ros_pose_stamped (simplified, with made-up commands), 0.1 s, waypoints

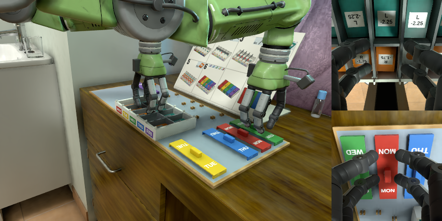R 577 -274 69, 0 0 -100, -100 0 0, 20, tips 18 -18 147, 18 18 147, -18 18 146, -18 -18 146. L 432 -12 57, 0 0 -100, -5 -100 0, 42, tips 18 29 147, 18 -29 147, -18 -28 146, -18 28 147. Base. Camera 81 -541 309, 57 73 -39, 80 -60 4
right_pose: {position: {x: 0.5771, y: -0.2738, z: 0.0690}, orientation: {x: 0.707, y: -0.707, z: -0.001, w: 0.000}}
right_gripper: {position: 0.0202}
right_thumb: {thumb_x: 0.0184, thumb_y: -0.0177, thumb_z: 0.1465}
right_index: {index_x: 0.0184, index_y: 0.0185, index_z: 0.1469}
right_middle: {middle_x: -0.0184, middle_y: 0.0178, middle_z: 0.1464}
right_ring: {ring_x: -0.0184, ring_y: -0.0181, ring_z: 0.1462}
left_pose: {position: {x: 0.4321, y: -0.0122, z: 0.0565}, orientation: {x: 1.000, y: -0.023, z: -0.001, w: 0.002}}
left_gripper: {position: 0.0421}
left_thumb: {thumb_x: 0.0183, thumb_y: 0.0291, thumb_z: 0.1466}
left_index: {index_x: 0.0184, index_y: -0.0290, index_z: 0.1466}
left_middle: {middle_x: -0.0184, middle_y: -0.0285, middle_z: 0.1464}
left_ring: {ring_x: -0.0184, ring_y: 0.0284, ring_z: 0.1466}
base: {forward: 0.0000, left: 0.0000, turn_left: 0.000}

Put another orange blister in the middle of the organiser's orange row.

right_pose: {position: {x: 0.5771, y: -0.2737, z: 0.0691}, orientation: {x: 0.704, y: -0.710, z: -0.001, w: 0.000}}
right_gripper: {position: 0.0201}
right_thumb: {thumb_x: 0.0184, thumb_y: -0.0170, thumb_z: 0.1462}
right_index: {index_x: 0.0184, index_y: 0.0186, index_z: 0.1468}
right_middle: {middle_x: -0.0184, middle_y: 0.0181, middle_z: 0.1465}
right_ring: {ring_x: -0.0184, ring_y: -0.0184, ring_z: 0.1463}
left_pose: {position: {x: 0.4318, y: -0.0120, z: 0.0649}, orientation: {x: 0.991, y: -0.136, z: -0.002, w: 0.002}}
left_gripper: {position: 0.0415}
left_thumb: {thumb_x: 0.0183, thumb_y: 0.0286, thumb_z: 0.1466}
left_index: {index_x: 0.0184, index_y: -0.0291, index_z: 0.1465}
left_middle: {middle_x: -0.0184, middle_y: -0.0286, middle_z: 0.1465}
base: {forward: 0.0001, left: 0.0001, turn_left: 0.000}
